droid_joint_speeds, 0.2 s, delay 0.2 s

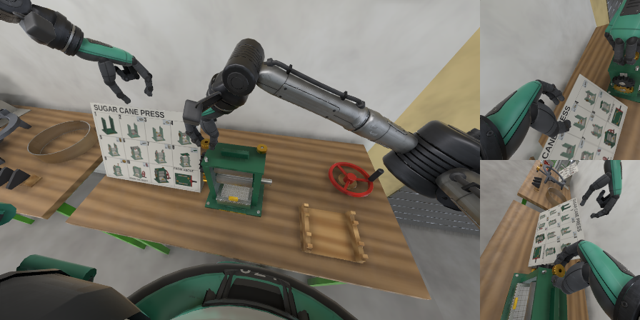R joints 77 13 -71 104 67 -74 19, 373 155 284, 0 0 -100, 37 93 0, 21, tips 15 29 124, 23 64 125, 6 67 126, -10 43 56, -22 42 51. L joints 79 85 -60 101 106 -71 -20, 461 370 352, 1 -3 -100, -80 60 -3, 43, tips 16 -18 125, 24 -76 125, 7 -76 125, -10 -41 66, -21 -39 59. Torso joints 342. Base. Head 10 48. Camera 94 14 574, 63 12 -77, 17 -98 -1

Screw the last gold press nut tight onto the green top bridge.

[-0.02, -0.01, -0.02, 0.01, -0.03, 0.01, 0.02, 0.93, 0.000, 0.000, 0.000, 0.000, 0.000, 0.000, 0.000, 0.000, 0.000, 0.000, 0.000, 0.000, 0.000, 0.000, 0.000, 0.00, 0.01, 0.00, 0.00, 0.01, 0.00, -0.01, 0.56, 0.000, 0.000, 0.000, 0.000, 0.000, 0.000, 0.000, 0.000, 0.000, 0.000, 0.000, 0.000, 0.000, 0.000, 0.000, 0.000, 0.000, 0.000, 0.00, 0.00, 0.00]
